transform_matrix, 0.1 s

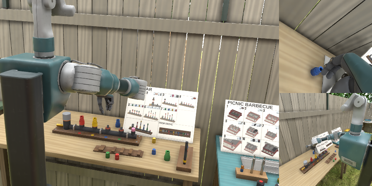R 607 -50 136, -3 -17 -99, 96 -29 2, 42, tips 15 18 124, 24 75 125, 7 76 125, -10 40 66, -21 39 60. Base. Camera -869 -568 745, 93 20 -30, 22 -97 5
matrix: 0.290 0.957 -0.029 0.607 0.942 -0.291 -0.166 -0.050 -0.168 0.021 -0.986 0.136; gripper: 0.042; thumb: 0.015 0.018 0.124; index: 0.024 0.075 0.125; middle: 0.007 0.076 0.125; ring: -0.010 0.040 0.066; little: -0.021 0.039 0.060
base: 0.000 0.000 0.000

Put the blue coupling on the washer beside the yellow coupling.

matrix: 0.155 0.988 -0.013 0.643 0.960 -0.154 -0.233 -0.066 -0.233 0.024 -0.972 0.130; index: 0.023 0.076 0.125; middle: 0.007 0.075 0.125; little: -0.021 0.040 0.059
